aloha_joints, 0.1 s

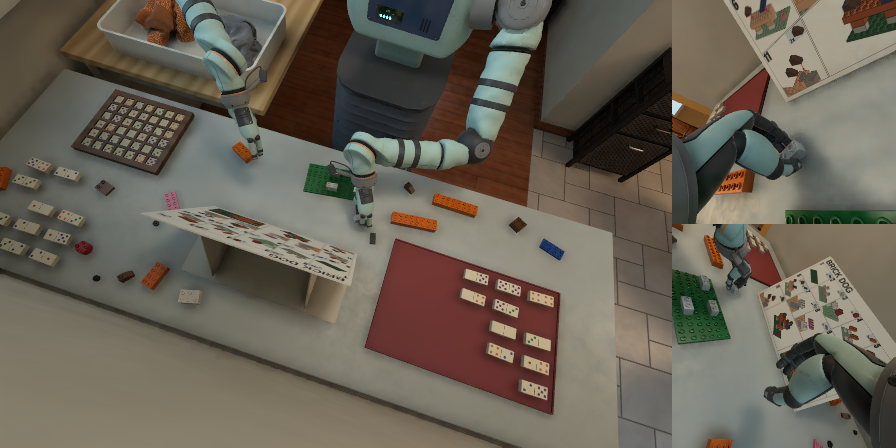R joints 56 84 -62 119 84 -44 27, 465 -252 883, 0 0 -100, 77 64 0, 29, tips 13 19 104, 18 60 105, 4 60 105. L joints 49 17 -56 90 52 -130 144, 492 58 757, 0 0 -100, -80 -60 0, 17, tips 13 -25 105, 17 -54 105, 3 -55 105. Torso joints 227. Base. Camera 888 76 1597, -38 -8 -92, -35 94 6
[0.848, 0.292, -0.979, 1.570, 0.912, -2.264, 2.518, 0.21, 0.013, -0.025, 0.105, 0.017, -0.054, 0.105, 0.003, -0.055, 0.105, 0.979, 1.468, -1.087, 2.080, 1.467, -0.772, 0.468, 0.35, 0.013, 0.019, 0.104, 0.018, 0.060, 0.105, 0.004, 0.060, 0.105, 0.227, 0.000, 0.000, 0.000]

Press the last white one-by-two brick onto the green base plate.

[0.848, 0.292, -0.979, 1.570, 0.912, -2.263, 2.518, 0.12, 0.013, -0.029, 0.105, 0.017, -0.050, 0.105, 0.003, -0.051, 0.105, 0.979, 1.467, -1.087, 2.080, 1.466, -0.772, 0.468, 0.36, 0.013, 0.018, 0.104, 0.018, 0.060, 0.105, 0.004, 0.060, 0.105, 0.227, 0.000, 0.000, 0.000]
